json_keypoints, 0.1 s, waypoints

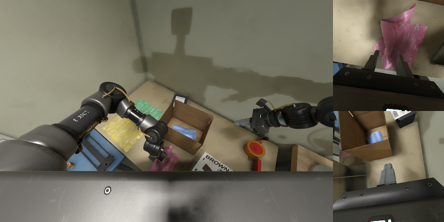R 389 -364 278, 29 50 -82, 87 -50 0, 0. L 267 53 76, -2 -2 -100, -58 -81 2, 50. Base. Head 0 56. Camera 122 0 784, 56 0 -83, 0 -100 0
{"right": {"points": [353.9, -423.8, 376.0, 380.0, -358.8, 278.1, 397.3, -368.8, 278.1]}, "left": {"points": [268.8, 54.8, 196.0, 246.5, 24.3, 76.8, 287.2, 81.3, 75.2]}, "base": [0.0, 0.0, 0.000], "head": [0.001, 0.977]}

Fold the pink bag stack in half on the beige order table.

{"right": {"points": [353.7, -424.3, 376.3, 379.2, -359.3, 278.2, 396.6, -369.2, 278.3]}, "left": {"points": [247.8, 26.5, 216.3, 223.3, -8.1, 98.7, 264.0, 48.8, 94.4]}, "head": [0.004, 0.978]}
